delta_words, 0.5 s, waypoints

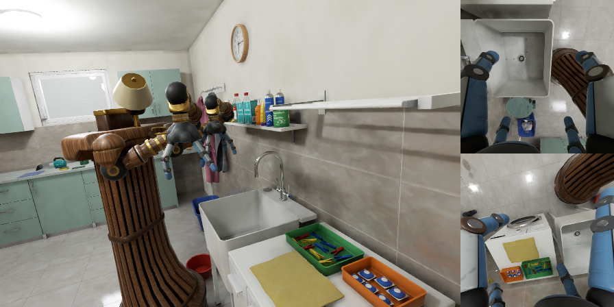R -189 225 874, -1 100 0, 61 0 79, 147, tips 0 -87 179, 143 0 161, 0 80 179, -143 0 161. L -102 261 1334, 0 100 0, -42 0 -91, 195, tips 0 110 179, 110 0 179, 0 -110 179, -110 0 179. Camera 1539, -2 20 98, 100 10 0

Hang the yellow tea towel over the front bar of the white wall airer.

R right 100 down 62 near 35 cw 13 tipright 1 close 34t500516500i503500497m500482500r497500497 L right 0
